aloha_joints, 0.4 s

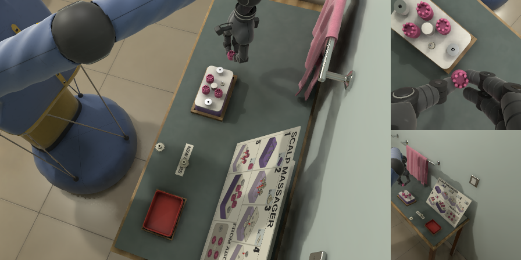R joints 121 -23 -113 65 -77 44 39, 690 376 128, -5 -10 -99, -71 70 -4, 9, tips 0 -10 174, 15 21 177, -15 22 177. Torso joints 480. Camera 942 -239 1114, -23 30 -93, 87 48 -5
[2.120, -0.410, -1.980, 1.127, -1.343, 0.762, 0.682, 0.06, 0.000, -0.010, 0.174, 0.015, 0.021, 0.177, -0.015, 0.022, 0.177, 0.480]

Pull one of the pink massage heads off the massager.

[2.054, -0.397, -1.916, 1.154, -1.268, 0.622, 0.775, 0.00, 0.000, 0.005, 0.166, 0.015, 0.000, 0.169, -0.016, 0.022, 0.177, 0.482]
